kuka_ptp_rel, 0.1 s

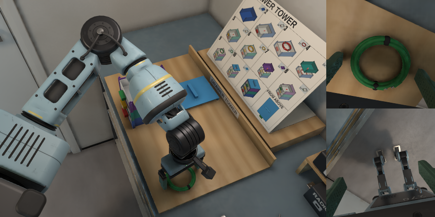R joints 149 3 -65 85 -62 115 -85, 364 33 1188, 0 0 -100, 0 -100 0, 110. L joints -1 117 17 118 104 -65 -7, 426 402 874, 0 0 -100, -68 -73 0, 110. Torso joints 355. Camera 466 34 1644, -15 61 -78, 97 25 0

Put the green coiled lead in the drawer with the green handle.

L: PTP_REL {A1 -0.02, A2 -0.02, A3 -0.05, A4 0.04, A5 -0.08, A6 0.05, A7 0.04}
